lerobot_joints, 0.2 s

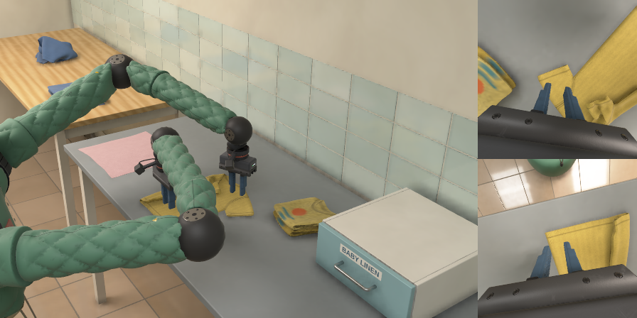R joints 100 21 -90 114 99 -89 75, 609 97 83, 0 0 -100, -30 95 0, 26. L joints 114 31 -114 93 110 -78 99, 833 103 88, 0 0 -100, -68 73 0, 26. Torso joints 463. Base. Camera 364 -1455 1020, 26 85 -45, 96 -29 1
{"right_j1.pos": 99.6, "right_j2.pos": 21.4, "right_j3.pos": -90.4, "right_j4.pos": 113.8, "right_j5.pos": 98.7, "right_j6.pos": -88.9, "right_j7.pos": 74.7, "right_grip.pos": 24, "left_j1.pos": 113.8, "left_j2.pos": 30.7, "left_j3.pos": -113.9, "left_j4.pos": 93.1, "left_j5.pos": 109.5, "left_j6.pos": -78.2, "left_j7.pos": 99.0, "left_grip.pos": 23, "t1.pos": 462.7, "forward.pos": 0.0, "left.pos": 0.0, "turn_left.pos": 0.0}

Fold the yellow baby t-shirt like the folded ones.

{"right_j1.pos": 99.4, "right_j2.pos": 22.0, "right_j3.pos": -90.5, "right_j4.pos": 114.0, "right_j5.pos": 98.5, "right_j6.pos": -89.0, "right_j7.pos": 74.4, "right_grip.pos": 24, "left_j1.pos": 113.6, "left_j2.pos": 30.3, "left_j3.pos": -114.0, "left_j4.pos": 92.8, "left_j5.pos": 109.4, "left_j6.pos": -77.9, "left_j7.pos": 101.2, "left_grip.pos": 23, "t1.pos": 462.7, "forward.pos": 0.0, "left.pos": 0.0, "turn_left.pos": 0.0}
